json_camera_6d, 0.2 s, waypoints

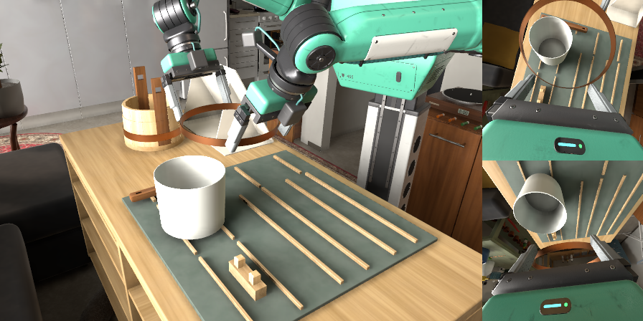R -78 -109 820, 30 95 4, 80 -27 53, 110. L 33 -44 686, -30 59 75, 80 -27 54, 110. Base. Camera 541, 0 -89 -45
{"right": {"position": [-0.078, -0.109, 0.820], "rotation": [-0.518, 0.128, 0.846, 0.803, -0.270, 0.532], "gripper": 0.110}, "left": {"position": [0.033, -0.044, 0.686], "rotation": [-0.518, -0.762, 0.388, 0.800, -0.271, 0.536], "gripper": 0.110}, "base": [0.000, 0.000, 0.000]}

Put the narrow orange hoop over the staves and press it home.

{"right": {"position": [-0.071, -0.109, 0.813], "rotation": [-0.511, 0.146, 0.847, 0.803, -0.271, 0.531], "gripper": 0.110}, "left": {"position": [0.030, -0.048, 0.691], "rotation": [-0.508, -0.773, 0.380, 0.806, -0.270, 0.527], "gripper": 0.110}, "base": [0.000, 0.000, 0.000]}
